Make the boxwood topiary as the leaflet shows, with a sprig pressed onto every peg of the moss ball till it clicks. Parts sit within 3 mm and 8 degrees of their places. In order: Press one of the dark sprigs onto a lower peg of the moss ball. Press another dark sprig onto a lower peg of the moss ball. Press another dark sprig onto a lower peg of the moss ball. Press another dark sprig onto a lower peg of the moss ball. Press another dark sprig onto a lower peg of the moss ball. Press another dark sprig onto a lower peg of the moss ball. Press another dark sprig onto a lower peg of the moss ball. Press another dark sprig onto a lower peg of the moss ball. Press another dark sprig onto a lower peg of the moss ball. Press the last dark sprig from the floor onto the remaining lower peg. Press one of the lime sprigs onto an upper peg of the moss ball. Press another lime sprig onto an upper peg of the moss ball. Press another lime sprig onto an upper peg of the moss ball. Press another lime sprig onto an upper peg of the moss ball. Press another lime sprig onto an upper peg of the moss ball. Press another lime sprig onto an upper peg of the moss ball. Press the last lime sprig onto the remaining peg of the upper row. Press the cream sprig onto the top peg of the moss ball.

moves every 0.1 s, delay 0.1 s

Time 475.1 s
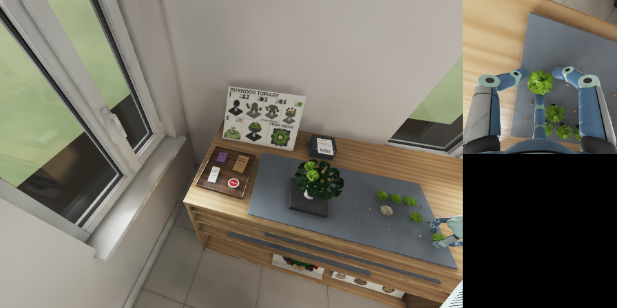C548 R700685310500600500414500550043t500471646i526515647m474515646e631587272 E515548

Rt500505500i496498500m504498500
Rt500505500i496498500m504498500
Rt500505500i496498500m504498500
Rt500505500i496497500m504498500
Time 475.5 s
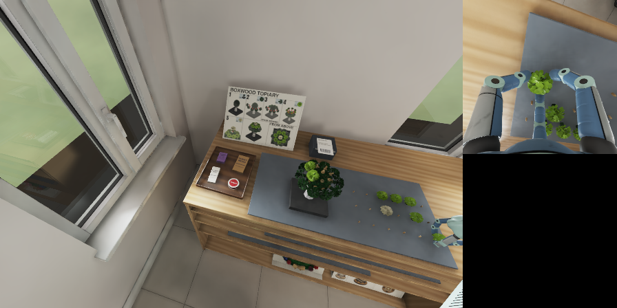C548 R700685310500600500414500550033t500477647i522513647m478513646e631587272 E515548

Rt500499500i496497500m499500500
Rt500502499i496498499m503498499
Rt500506497i492496496m508495496
Rt500505498i495497497m507497497
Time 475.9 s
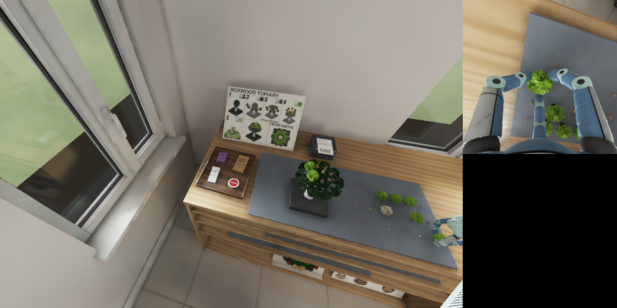C548 R700685310500600500414500550031t500477646i520512647m479512646e631587272 E515548

hold
Rm505498498
hold
Rm505497499
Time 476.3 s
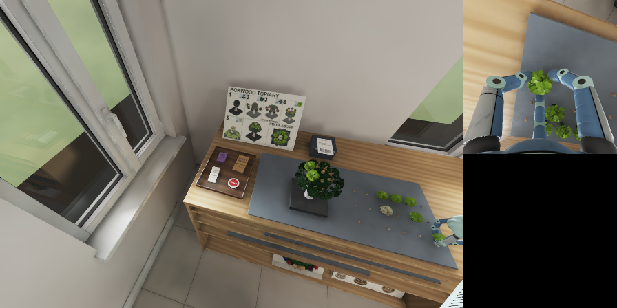C548 R700685310500600500414500550031t500477646i521512646m479512646e631587272 E515548

Rt500505498i494497498m505496498
R500498500
R500496500m506496498
R500492500
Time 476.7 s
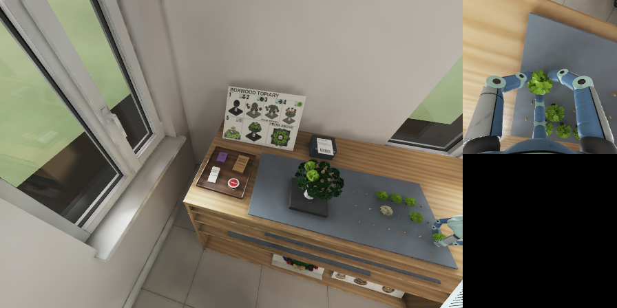C548 R701684310500600500414500550031t500478646i520512646m479512646e631586272 E515548

R499488500
R499486500i494496497m507496497
R499484500
R495480502t500505498
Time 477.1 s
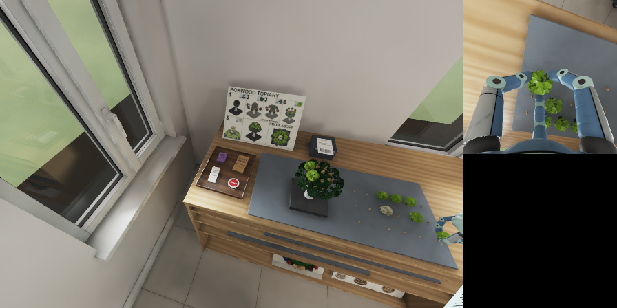C548 R700679310500600500414500550031t500478646i520512646m479512646e631581271 E515548

R489474504499501501500
R480470505499502501500t500506498i493496497
R472467506500503500500m507496497
R466468507501503499500
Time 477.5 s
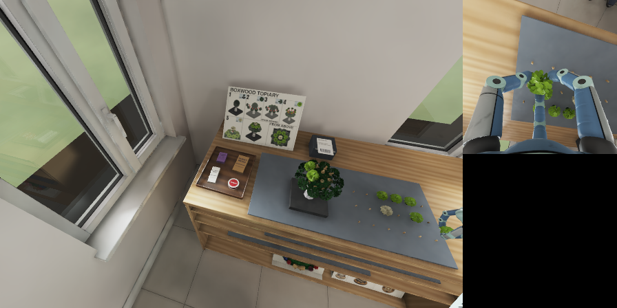C548 R692666312500600500415500553030t500478646i520512646m479512646e625565272 E515548

R463471508501503499500
R462474508501504498500
R462476508502504498500
R460477509503503497500
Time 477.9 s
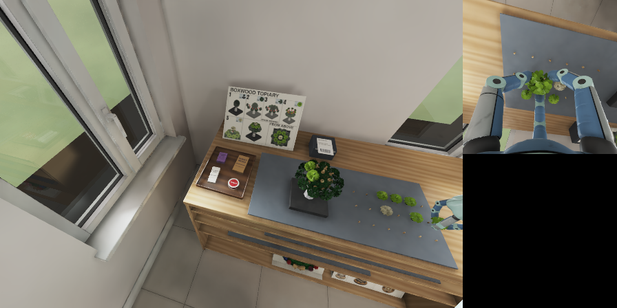C548 R676654316504600502418502557030t500478646i520512646m479512646e613546272 E515548

R460478508504503497500
R458479509504503496500
R457481509505503496500
R456482509506503496500
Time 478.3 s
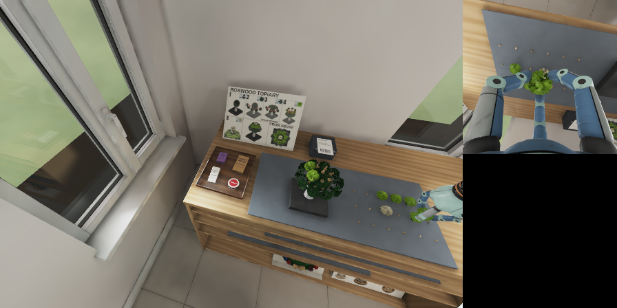C548 R658646320511599509421503561030t500478646i520512646m479512646e599530270 E515548

R457483509507503496500
R457485509507502496500
R456486509508502496500
R456487509509502497500
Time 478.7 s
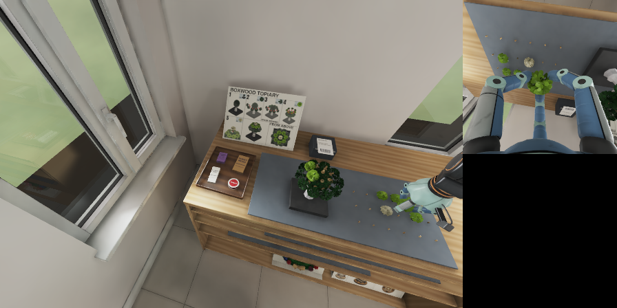C548 R639639324519596519424502565030t500478646i520512646m479512646e584519265 E515548

R455488509510502497500
R455489509511501497500
R455490509511501498500
R455492509512501499500
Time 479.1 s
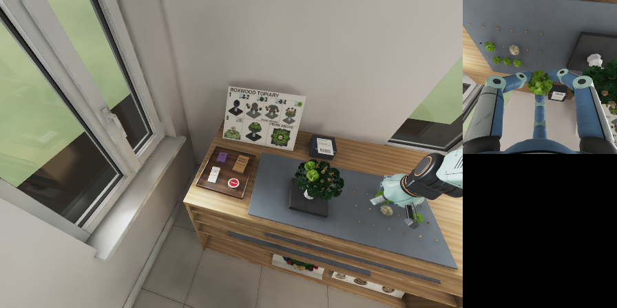C548 R620634328524591534425495566030t500478646i520512646m479512646e572512259 E515548

R455493510513500499500
R455495510513500500500m507495497
R454496511513500501500
R453498512513499503500
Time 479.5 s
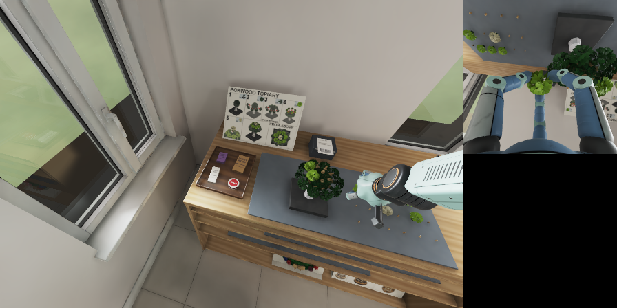C548 R601631333525583550425483564030t500478646i520512646m479512646e564509255 E515548

R453500513514499504500
R460504512512499504500
R469508511509499504500
R481511510506499503500
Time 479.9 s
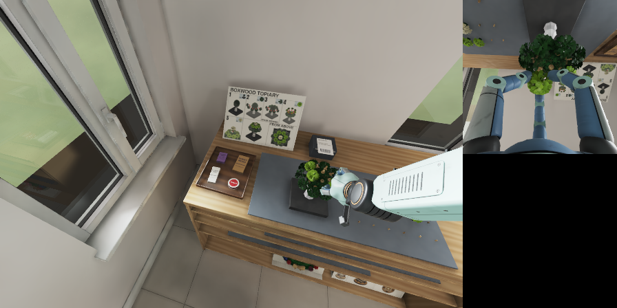C548 R584632338521574564426469560030t500478646i520512646m479512646e560510258 E515548

R491511509504499502500
R497507505
hold
hold
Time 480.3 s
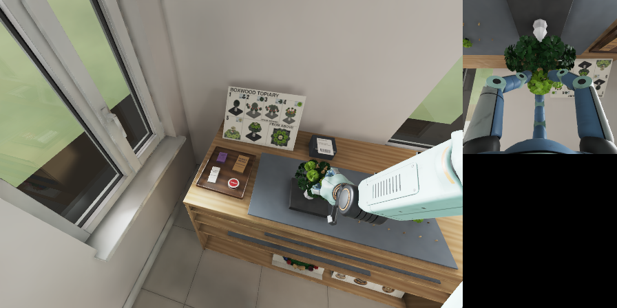C548 R581635340519572567426465558030t500478646i520512646m479512646e561512262 E515548

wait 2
Rt500507497i492496497m509494496
R501501501t500508497i491495497m510493496
R502502502m510493495
R502503503
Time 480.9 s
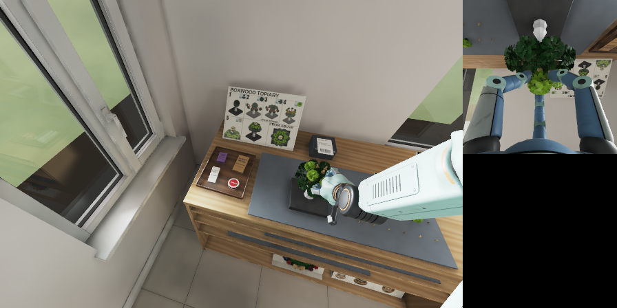C548 R582636341519572567426465558030t500478646i520512646m479511646e561512263 E515548

R502503503i491495496
R501503503
R500503502
R500502501
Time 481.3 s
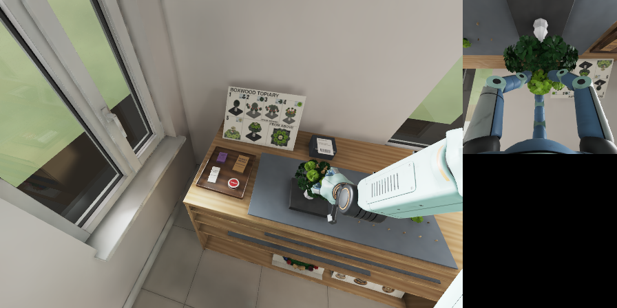C548 R582637342519572567426465558030t500478646i520512646m479511646e562513265 E515548

R501501501
R501501501
R500502501
R500501501
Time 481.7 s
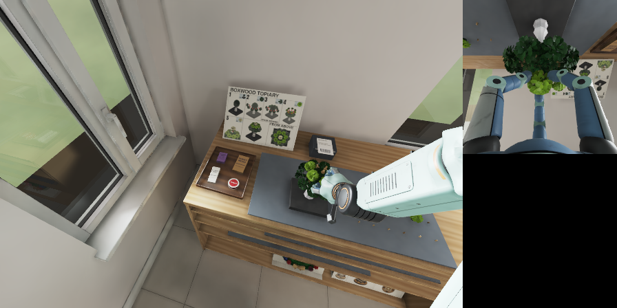C548 R583638342519572567426465558030t500478646i520511646m479511646e562513266 E515548

R500501501
R501501501
R501501502
R500501502
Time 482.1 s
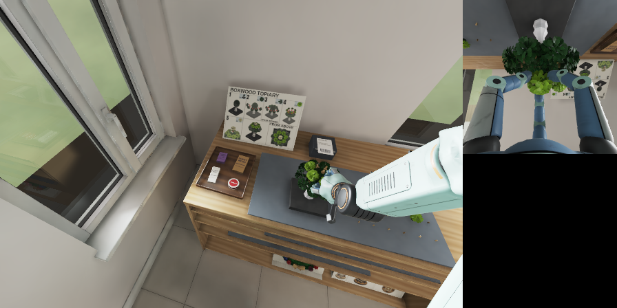C548 R583638343519572567426465558030t500478646i520511646m479511646e562514266 E515548

R500501501
R500501501
R500502501
R500502501
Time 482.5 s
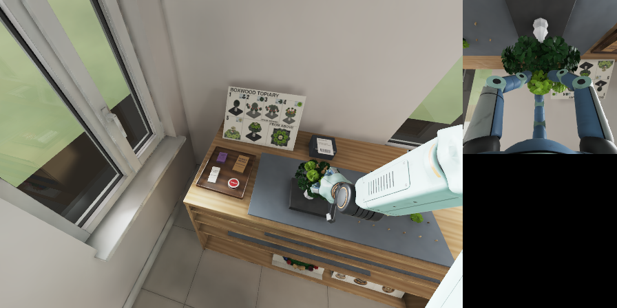C548 R583638343519572567426465558030t500478646i520511646m479511646e562514267 E515548

R501502501i492494497m510495496
R501502502
R501502502
R501503502
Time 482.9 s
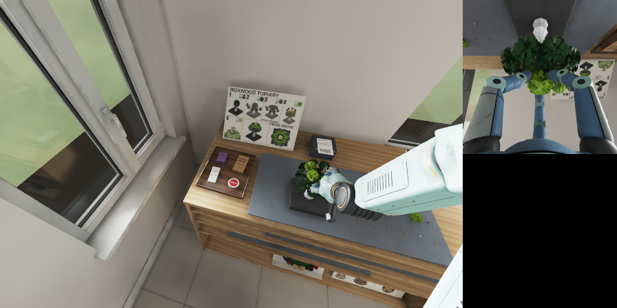C548 R583639344519572567426465558030t500478646i520511646m480512646e563515268 E515548

hold
R500501500
R501501501
R501502501i490494496m509493496
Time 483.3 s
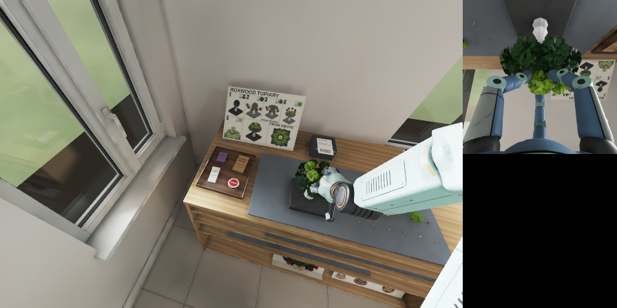C548 R583640345519572567426465558030t500478646i521511646m480512646e563515269 E515548

R501502501
hold
hold
hold
R500500500
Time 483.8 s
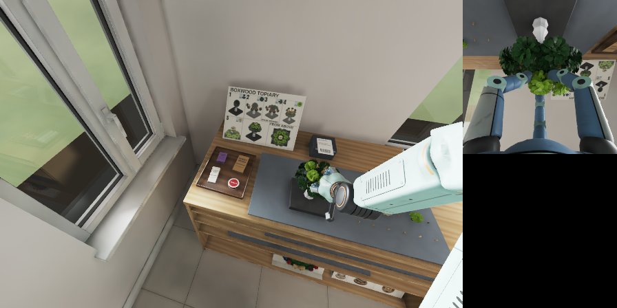C548 R583640345519572567426465558030t500479646i520512646m480512646e563515269 E515548

hold
hold
hold
R500500500
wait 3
Rt500505498i493496497m507495497
Rt500501499i498499499m502498499
Rt500499500i501501500m499501500
Rt500498500i502501500m498501500
hold
hold
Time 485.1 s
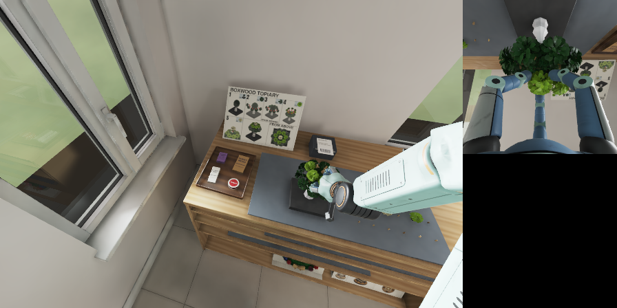C548 R583640345519572567426465558035t500476646i522513647m477513646e563515269 E515548

Rt500497500i503502500m497501500
Rt500497500
Rt500497500m499501500
R500497497t500497500m500501500
R499493493i501500500
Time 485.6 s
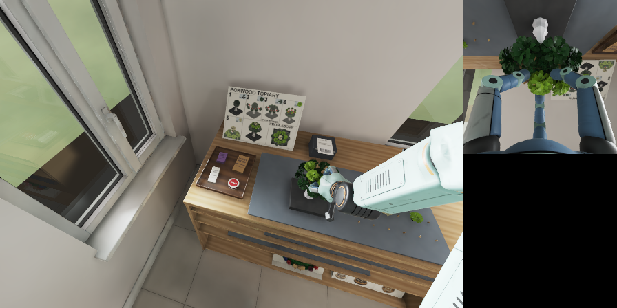C548 R583639344519572567426465558041t500472646i525515647m475514646e563515268 E515548

R497488489m499500500
R497487487
R503488487499501500500
R509492489498502500500
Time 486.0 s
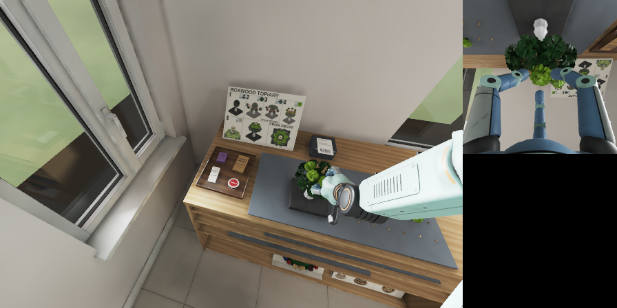C548 R583634339519572566427466559042t500471646i525514647m474515646e561511261 E515548

R507496494498502500500
hold
hold
R502500499
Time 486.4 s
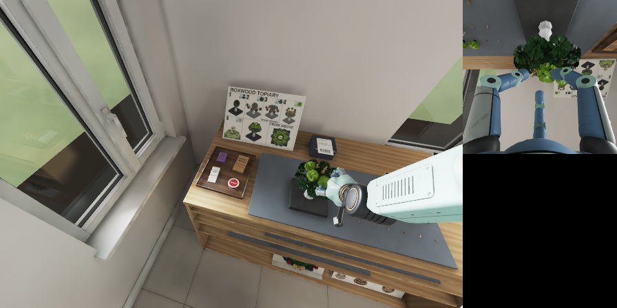C548 R585633338520573565428467560043t500471646i525514647m474515646e561510259 E515548

R514497493496503502500
R528495486493507503500
R538496482491510503500
R542500482489511503500
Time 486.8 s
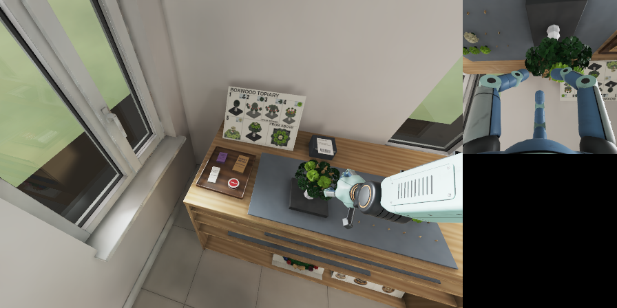C548 R595632332523579556434470569043t500471646i525514647m474515646e563509255 E515548

R534501487491509503500
R524501491494506502500
R521502492495505501500
R521502492495505501500
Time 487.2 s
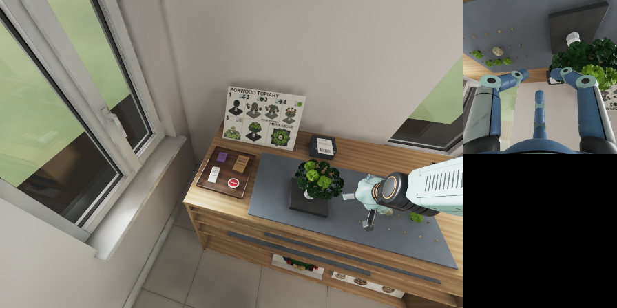C548 R607633327525586545443475579043t500471646i526514647m474514646e566509254 E515548

R522502492495504502500
R531504490494506503500
R542507487492509505500
R547509485490510506500
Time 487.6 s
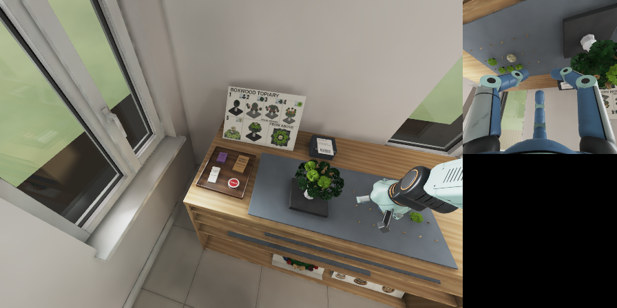C548 R620635323524591534452481586043t500471646i526514647m474515646e572511257 E515548

R548510485490511506500t500499500i501501500m500501500
R548512486491510507500
R546513487492509507500m499501500
R547514488492509506500
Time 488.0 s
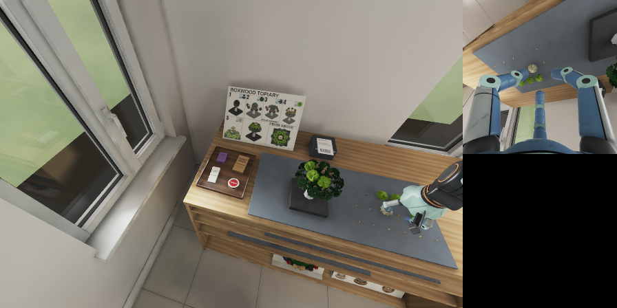C548 R640640316518597518467488594044t500470646i526515647m474515646e585518262 E515548

R547516488492509506500t500499500
R547517489493508506500i501500500
R546518489494508506500t500498500i501501500m499500500
R545521489495507506500
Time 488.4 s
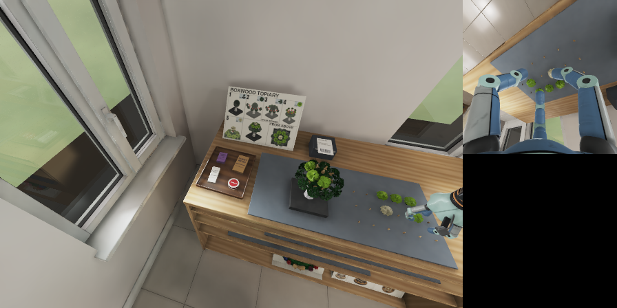C548 R660647311509599506480496598046t500469646i527515647m473516646e601530267 E515548

R543523490496506505500i501501500m498501500
R541526492497506505500m499501500
R539529493498505504500t500499500i501500500m499501500
R532532494499504502500i501500500
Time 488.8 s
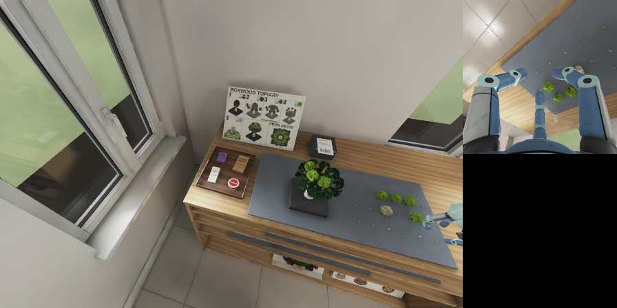C548 R678659307501600500489500599049t500468646i528516647m472516646e616547269 E515548

R523532494499503501500
R513527496
R505522499
R501512501
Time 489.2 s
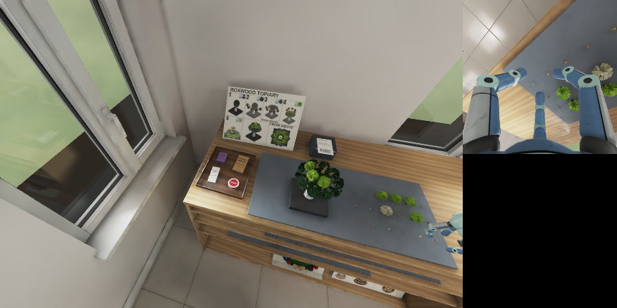C548 R685671305499600499491501600050t500467646i528516647m472517646e623558270 E515548

R500505500
R500500500501500500500
hold
hold
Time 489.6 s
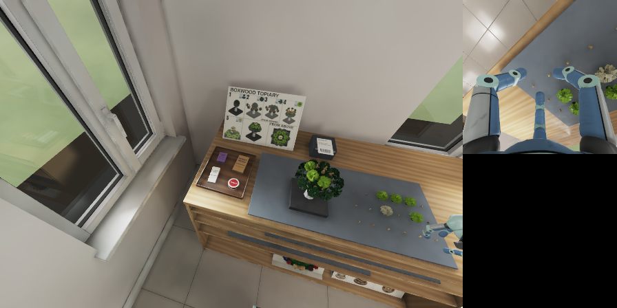C548 R685672306499600500491500600050t500467646i529516647m472517646e623559270 E515548

hold
B508500500
B523500500
B538500500
B548500500
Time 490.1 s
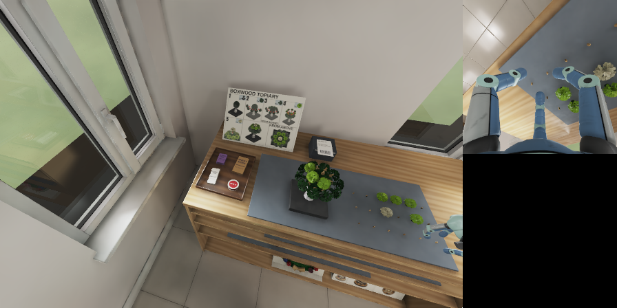C548 R685671306500600501491499600050t500467646i529516647m472517646e624559274 E515548

B549500500
B542500499
B527500499
B511500500
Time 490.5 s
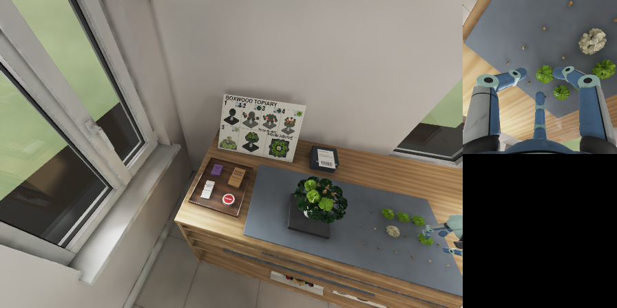C548 R685672305499600500491500600050t500467646i529516647m472517646e623559270 E515548

hold
hold
hold
hold
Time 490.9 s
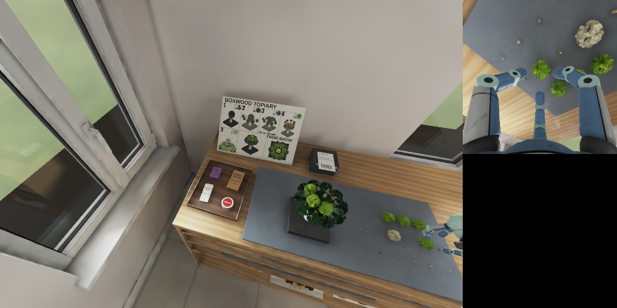C548 R685672306499600500491500600050t500467646i529516647m472517646e624559271 E515548

hold
hold
R500501500
R500507501
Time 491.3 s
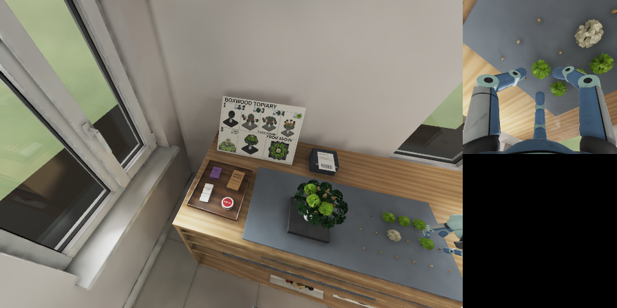C548 R685672306499600500491500600050t500467646i529516647m472517646e623559270 E515548

R500515502
R500520502
R500521501
R500518500
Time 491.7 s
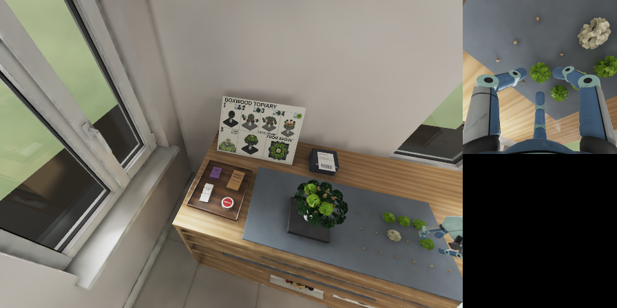C548 R685678306499600500491500600050t500467646i529516647m472517646e625564272 E515548

R500515500
R500511500
R500508500
hold
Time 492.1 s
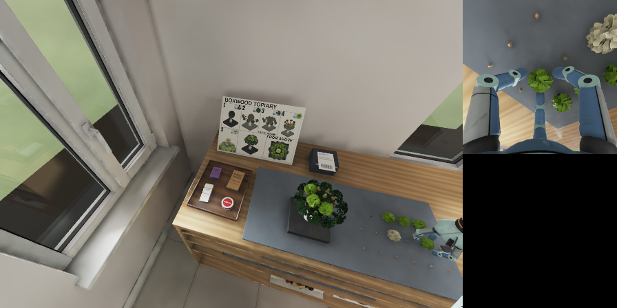C548 R685684306499600500491500600050t500467646i529516647m472517646e626568272 E515548

hold
Rt500504500i495497500m504498500
hold
Rt500504500m504498500
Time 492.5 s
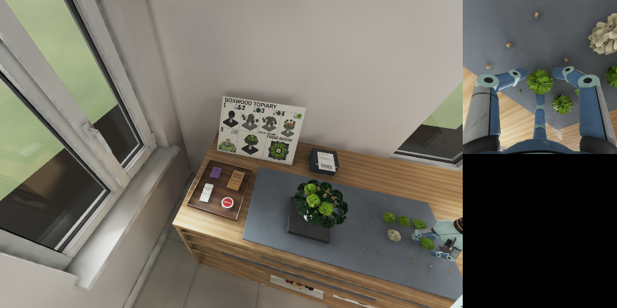C548 R685685306499600500491500600046t500469646i526515647m473516646e626568272 E515548

Rt500504500i495497499m504497500
Rt500504501i495497500
Rt500504500m504497500
Rt500504500i496498500m504498500
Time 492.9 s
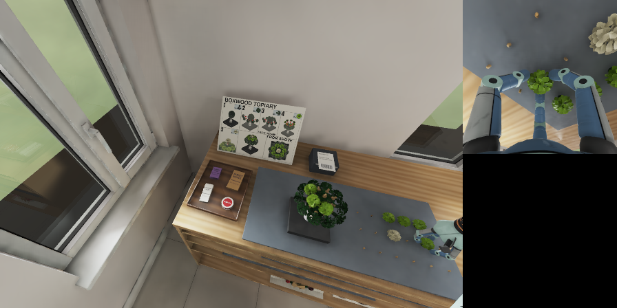C548 R685685306499600500491500600035t500474647i521512647m477513646e626568272 E515548

Rt500505500i499500500m500501500
Rt500501500i498499499m502499499
Rt500503498i493496497m506496497
Rt500505497i490494495m510493496
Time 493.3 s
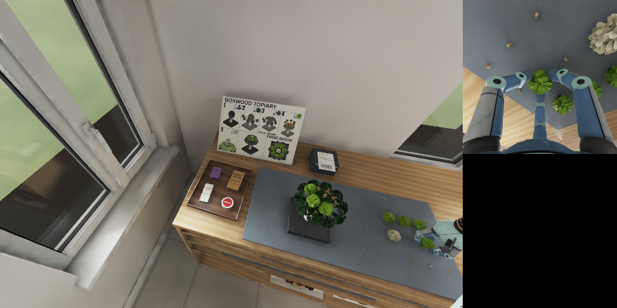C548 R685685306499600500491500600032t500476647i520512647m478513647e626568272 E515548

Rm509495497
Ri491495496
hold
R500498499
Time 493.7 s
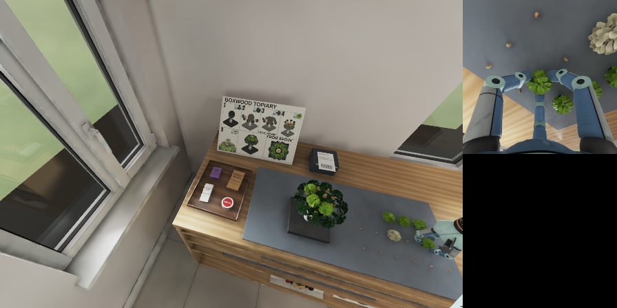C548 R685685306499600500491500600030t500477646i519511646m479512646e626568272 E515548

R499496499
R499492500
R500488500
R500486500
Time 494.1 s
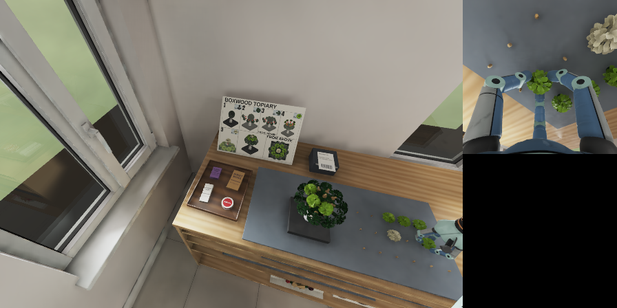C548 R684682306500600500491500600030t500477646i519511646m479512646e625565272 E515548

R499484500
R496478501500501501500
R492473501501501502500
R486467501502502504500
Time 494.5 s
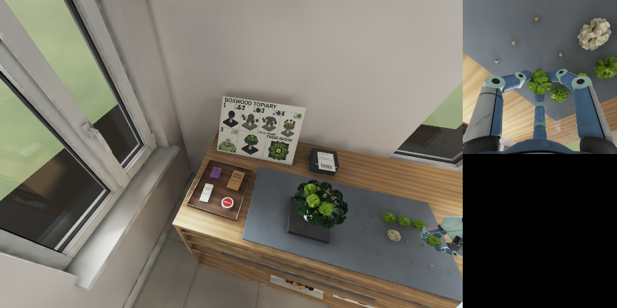C548 R683674306499600500492499600030t500476646i519511646m479512646e623558271 E515548

R479464500503504506500
R474464500504505507500
R470467501505505508500
R466469502506505508500i492496497
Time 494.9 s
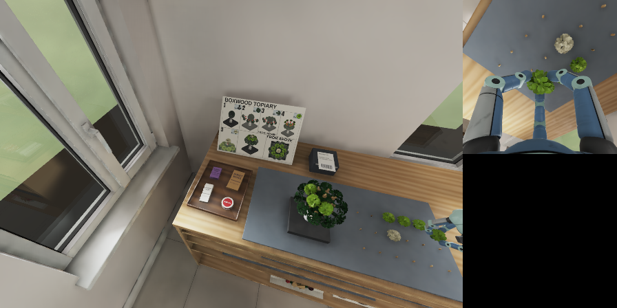C548 R674659307491599506498494600030t500476646i519511646m479512646e616545267 E515548

R465472502506505508500
R464474502506506509500
R462475503507506509500
R460477503507506509500
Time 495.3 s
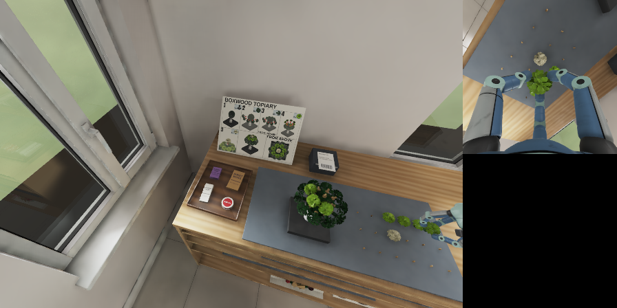C548 R658647308481597516508485599030t500476646i520511646m479512646e608533262 E515548

R460479503507506510500
R460481503507506510500
R459483502507507509500
R457484503508507509500
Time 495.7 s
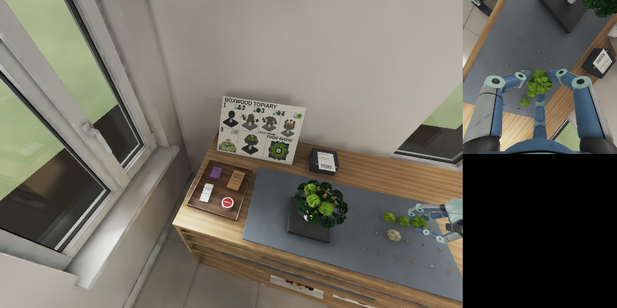C548 R640638309471591529519476595030t500476646i520511646m479512646e599523258 E515548

R456486503508507509500
R456488503507507509500
R455489503507507509500
R455492504507507509500
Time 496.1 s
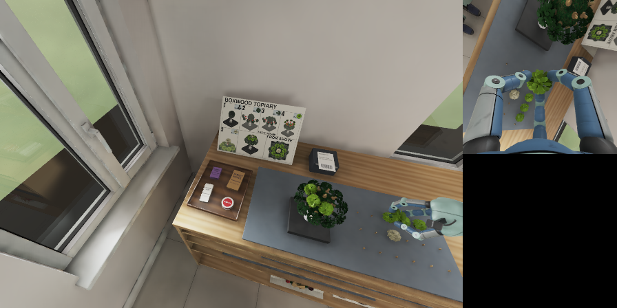C548 R621632311464584542533470589030t500477646i520511646m479512646e590516253 E515548

R456495505506506508500
R457498506505506507500
R457501506505506507500
R462506506504504505500
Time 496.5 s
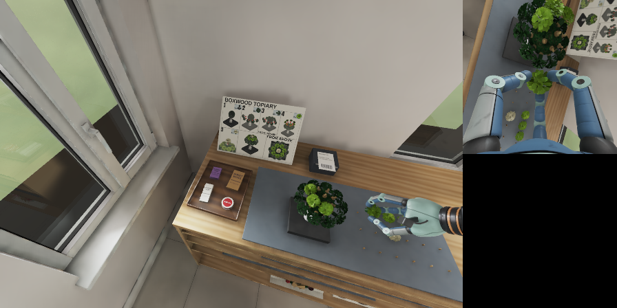C548 R602629314461576552545466583030t500477646i520511646m479512646e582513252 E515548

R471510507503502503500
R481511507501501502500
R490510506
R495506503
